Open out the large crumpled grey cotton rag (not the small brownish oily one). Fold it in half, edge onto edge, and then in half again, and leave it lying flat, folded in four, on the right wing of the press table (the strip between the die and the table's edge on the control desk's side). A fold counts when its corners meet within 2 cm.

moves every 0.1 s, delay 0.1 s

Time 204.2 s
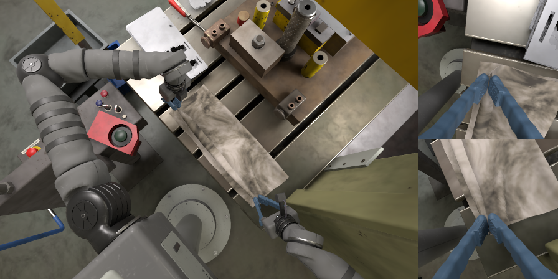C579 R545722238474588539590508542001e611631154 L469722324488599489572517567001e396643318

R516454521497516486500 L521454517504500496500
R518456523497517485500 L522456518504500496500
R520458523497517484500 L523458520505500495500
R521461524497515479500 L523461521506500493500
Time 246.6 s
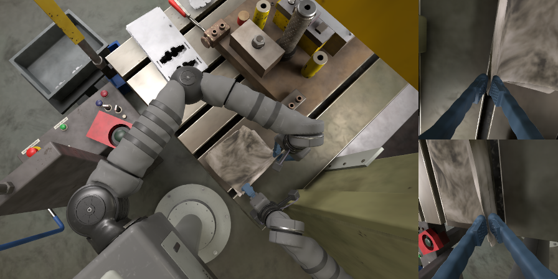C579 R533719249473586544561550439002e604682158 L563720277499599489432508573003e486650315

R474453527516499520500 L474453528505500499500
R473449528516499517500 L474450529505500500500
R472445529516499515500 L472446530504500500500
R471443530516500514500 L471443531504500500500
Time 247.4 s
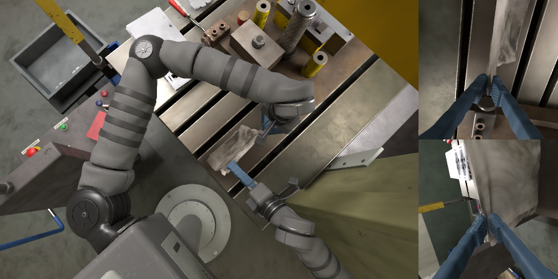C579 R517688267446553566538585463002e599690165 L547689296502600498432503574003e466630323

R468470534515500511500e470530530 L467471535504500499500
R467478535513501509500e467530531 L467478535504500499500
R467484535512502507500e464530532 L466484535503500498500
R466488536511502506500e460529532 L466487536503500498500
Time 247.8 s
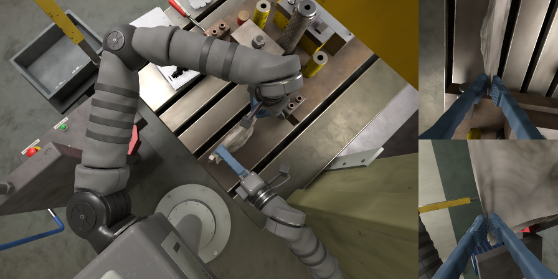C579 R507677278441535573527594477002e591698175 L537678306504600503432500574003e454623324

R465491536511502505500 L465491537503500497500
R466494535510502505500 L467494536503500497500
R475497526508502504500 L476496526
R485499515 L486498515
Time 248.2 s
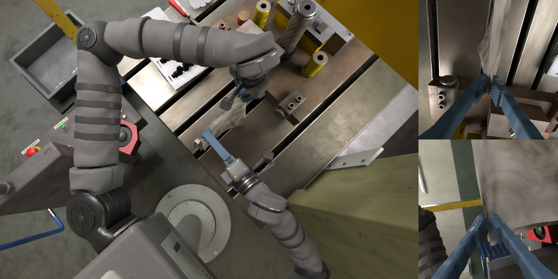C579 R497673289440523577521597488002e579706185 L526675318507600506432500574003e440623326

hold
hold
hold
hold
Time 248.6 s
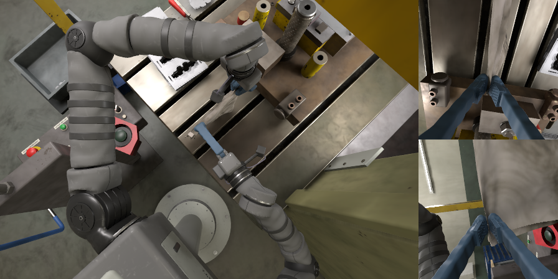C579 R493673293441518579519598491002e574709187 L523674321508599507432500574003e436623326

hold
hold
hold
hold
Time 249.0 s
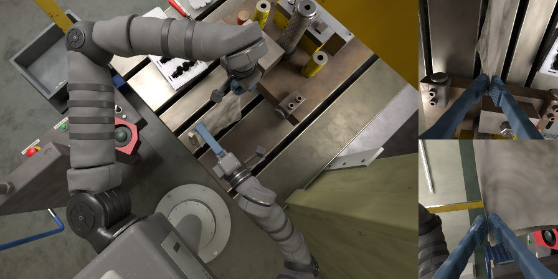C579 R493673293441518579519598492002e574709187 L523674321508599507432500574003e436623326

hold
hold
hold
hold
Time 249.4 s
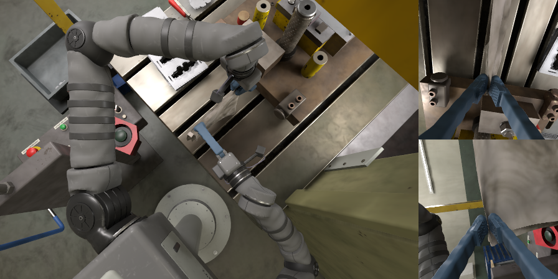C579 R493673293441518579519598492002e574709187 L523674321508599507432500574003e436623326

hold
hold
hold
hold
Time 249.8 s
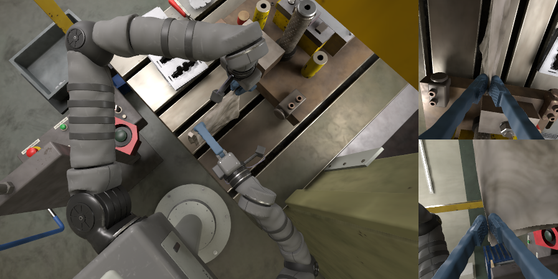C579 R493673293441518579519598492002e574709187 L523674321508599507432500574003e436623326

hold
hold
hold
hold
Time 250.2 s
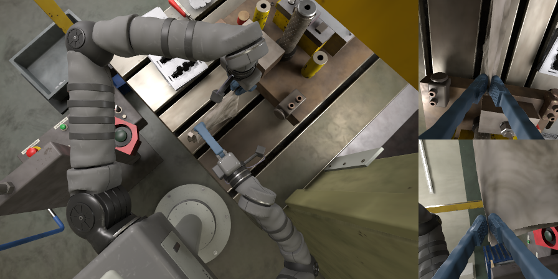C579 R493673293441518579519598492002e574709187 L523674321508599507432500574003e436623326

hold
hold
hold
hold
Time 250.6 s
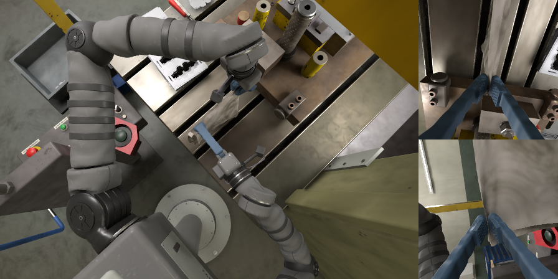C579 R493673293441518579519598492002e574709187 L523674321508599507432500574003e436623326

hold
hold
hold
hold
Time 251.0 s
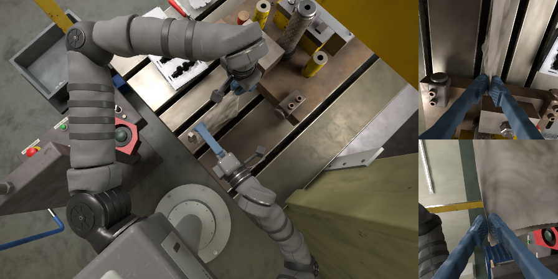C579 R493673293441518579519598492002e574709187 L523674321508599507432500574003e436623326

hold
hold
hold
hold
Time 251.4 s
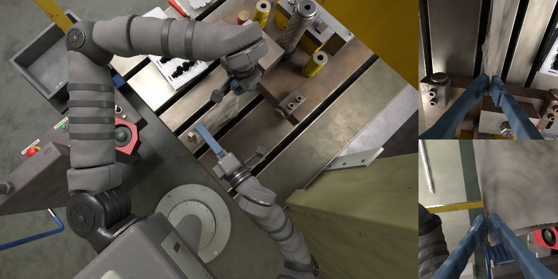C579 R493673293441518579519598492002e574709187 L523674321508599507432500574003e436623326

hold
hold
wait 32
R500502500 L500501500
R501510498499500498500 L502509499
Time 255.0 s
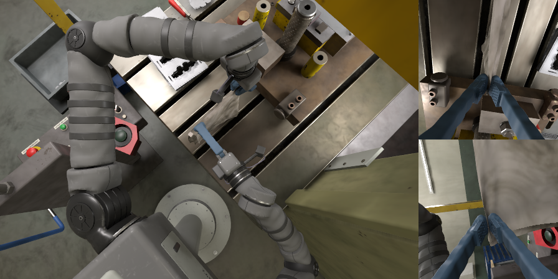C579 R493673293441518579519598492002e574709187 L523674321508599507432500574003e436623326

R503520496497500497500 L503518497
R507520492495500497500 L508519492500500501500
R512516487494499497500 L512514487499500501500
R517509481494499497500e520490485 L518507481498500502500
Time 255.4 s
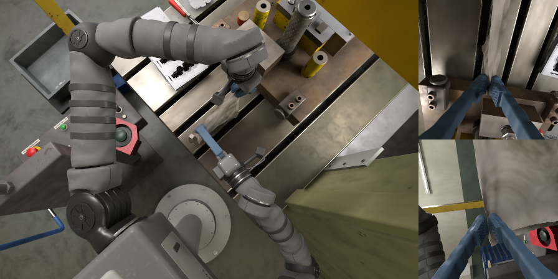C579 R494677292441521578521597489002e575709186 L524678321507599507432500574003e437625326

R521505477493499497500e525486483 L521504478498500502500
R523503475493498497500e527483481 L524503475498500502500
R524503474492498497500 L524503474498500502500
R524504474492498496500 L525504474498500502500
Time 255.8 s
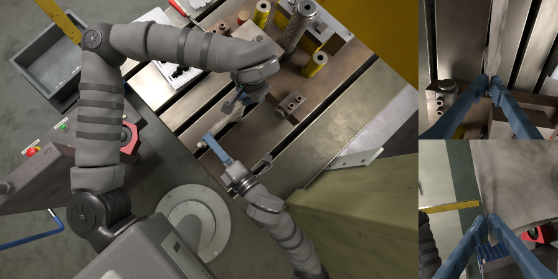C579 R500680285442528576524596483002e582706180 L529680314505600505432500574003e444625326

R523503475492498496500 L524504475498500502500
R517502481 L518503481
R510501489 L510502489499500501500
hold
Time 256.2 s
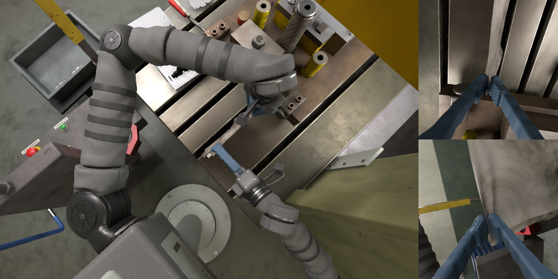C579 R507681278442536573528593476002e590699174 L537681307503600503432500574003e454625325

L501500499
hold
hold
hold
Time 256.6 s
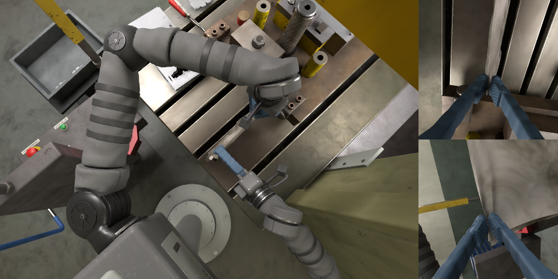C579 R508681277441537572528593475002e592698173 L538681305502600503432500574003e456625324

hold
hold
hold
hold
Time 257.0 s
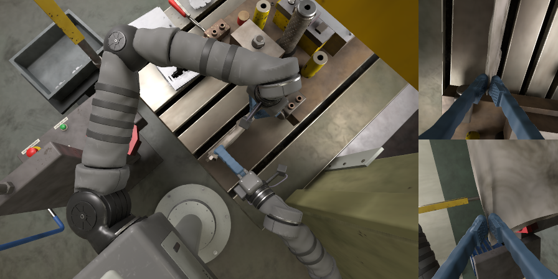C579 R508681277441537572528593475002e592698173 L538681305502600503432500574003e456625324

hold
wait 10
R508509491496500498500 L508509492499500500500
R516518483493500495500 L516517484498500501500
R523527476490500493500 L523526477497500501500
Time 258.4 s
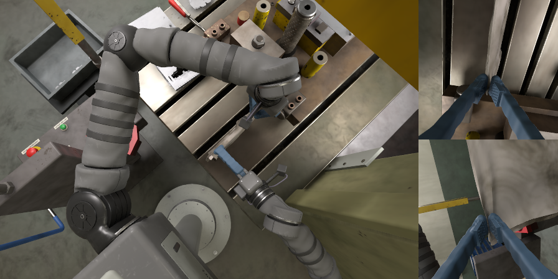C579 R508681276441538572529592474002e592698173 L538682305503600502432500574003e456625324

R525532473489500491500e517485475 L526530474497500501500
R525535473488499489500e516485476 L526534472496500501500
R526538472487499488500 L526537472
R527540471487499487500 L527540471496500500500
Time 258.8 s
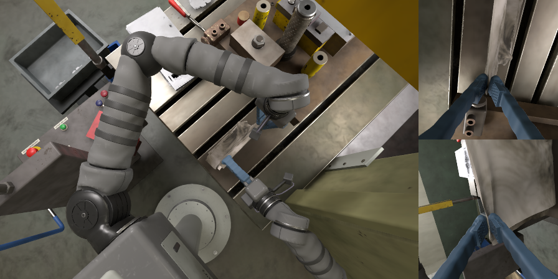C579 R515690269445550567536586465002e597693165 L545690298501600499432501574003e465630323

R526542471487499487500 L526542472496500500500
R526543471487499486500 L527543472496500500500
R526543472487499486500 L527543472496500500500
R526542473487498485500 L526542472496500500500
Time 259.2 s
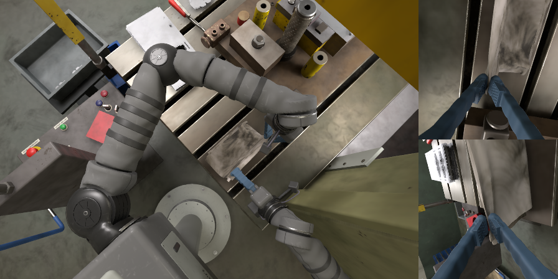C579 R523703260453565559547575454002e601689158 L553703289500600495432504573003e475638321

R525541473487497484500 L525541473495500500500
R525540474487496482500 L525540474495500500500
R524539474488496482500 L524539474495500500500
R523538474488496482500 L524539474495500500500
